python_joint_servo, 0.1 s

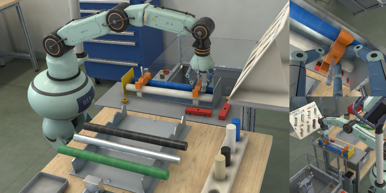R joints 0 56 38 1 82 1, 656 8 971, -7 1 -100, 100 -1 -7, 42, tips 0 -29 147, 25 14 147, -25 15 147. Torso joints 277. Base. Camera 1054 -1213 1687, -41 76 -50, 90 42 -11
arm.servo_j([-0.007, 0.976, 0.661, 0.014, 1.436, 0.015])
arm.gripper.move(0.042)
arm.move_thumb(0.000, -0.029, 0.147)
arm.move_index(0.025, 0.014, 0.147)
arm.move_middle(-0.025, 0.015, 0.147)
torso.move(0.277)
base.move(0.000, 0.000, 0.000)

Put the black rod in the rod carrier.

arm.servo_j([-0.004, 0.938, 0.645, 0.016, 1.481, 0.009])
arm.gripper.move(0.053)
arm.move_thumb(0.000, -0.036, 0.147)
arm.move_index(0.031, 0.018, 0.147)
arm.move_middle(-0.031, 0.018, 0.147)
